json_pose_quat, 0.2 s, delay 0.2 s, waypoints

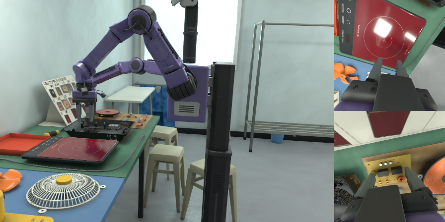R 661 -380 48, 0 0 -100, -1 -100 0, 84. L 475 211 179, 0 0 -100, -99 -16 0, 40. Base. Camera 10 1438 510, 9 -97 -22, -99 -10 4
{"right": {"position": [0.661, -0.380, 0.048], "rotation": [0.002, 1.000, -0.004, 0.001], "gripper": 0.084}, "left": {"position": [0.475, 0.211, 0.179], "rotation": [0.000, -0.763, 0.647, 0.001], "gripper": 0.040}, "base": [0.000, 0.000, 0.000]}

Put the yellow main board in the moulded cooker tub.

{"right": {"position": [0.661, -0.381, 0.039], "rotation": [0.000, 1.000, -0.004, -0.001]}, "left": {"position": [0.476, 0.211, 0.180], "rotation": [0.000, -0.767, 0.642, -0.001]}, "base": [0.000, 0.000, 0.001]}
